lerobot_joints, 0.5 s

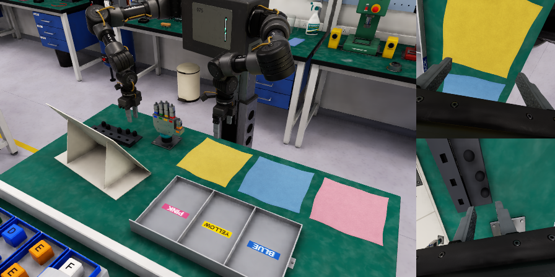R joints 88 26 -120 106 -61 -10 68, 464 -207 112, 0 0 -100, -98 -18 0, 33. L joints 94 35 -117 137 -70 -16 109, 351 236 182, 0 0 -100, -98 -18 0, 110. Torso joints 885. Base. Camera 1250 853 924, -64 -49 -59, -62 79 1
{"right_j1.pos": 88.4, "right_j2.pos": 26.2, "right_j3.pos": -120.1, "right_j4.pos": 106.0, "right_j5.pos": -60.6, "right_j6.pos": -9.7, "right_j7.pos": 67.5, "right_grip.pos": 30, "left_j1.pos": 93.8, "left_j2.pos": 34.5, "left_j3.pos": -116.7, "left_j4.pos": 137.3, "left_j5.pos": -70.3, "left_j6.pos": -15.6, "left_j7.pos": 109.4, "left_grip.pos": 100, "t1.pos": 885.3, "forward.pos": 0.0, "left.pos": 0.0, "turn_left.pos": 0.0}

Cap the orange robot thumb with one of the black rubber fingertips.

{"right_j1.pos": 79.6, "right_j2.pos": 23.9, "right_j3.pos": -123.5, "right_j4.pos": 95.8, "right_j5.pos": -53.1, "right_j6.pos": -13.4, "right_j7.pos": 60.3, "right_grip.pos": 30, "left_j1.pos": 93.8, "left_j2.pos": 34.5, "left_j3.pos": -116.7, "left_j4.pos": 137.4, "left_j5.pos": -70.3, "left_j6.pos": -15.6, "left_j7.pos": 109.5, "left_grip.pos": 100, "t1.pos": 885.2, "forward.pos": 0.0, "left.pos": 0.0, "turn_left.pos": 0.0}
